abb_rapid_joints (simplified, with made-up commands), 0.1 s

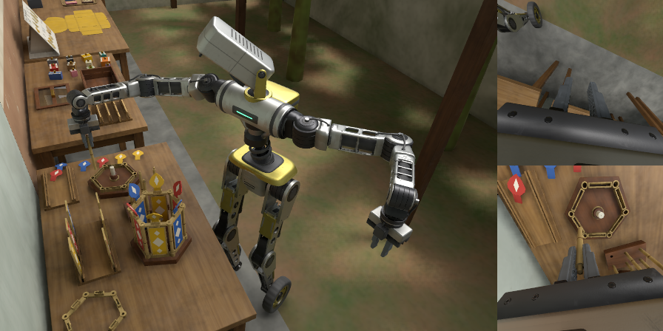R joints 55 69 -44 67 75 -97 -71, 435 -554 252, -1 1 -100, -89 45 1, 11. L joints 81 113 -73 94 94 -98 -33, 219 612 342, 0 0 -100, 26 97 0, 27. Torso joints 474. Base. Camera 1058 740 1233, -62 -46 -63, -63 77 5
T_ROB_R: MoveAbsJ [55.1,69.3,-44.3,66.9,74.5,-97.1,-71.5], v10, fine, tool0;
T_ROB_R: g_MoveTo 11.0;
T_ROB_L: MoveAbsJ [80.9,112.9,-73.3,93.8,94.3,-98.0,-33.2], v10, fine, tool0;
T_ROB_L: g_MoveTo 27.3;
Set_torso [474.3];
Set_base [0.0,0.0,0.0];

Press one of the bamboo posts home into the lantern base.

T_ROB_R: MoveAbsJ [57.9,66.9,-44.6,57.3,71.4,-96.2,-78.9], v400, fine, tool0;
T_ROB_R: g_MoveTo 0.0;
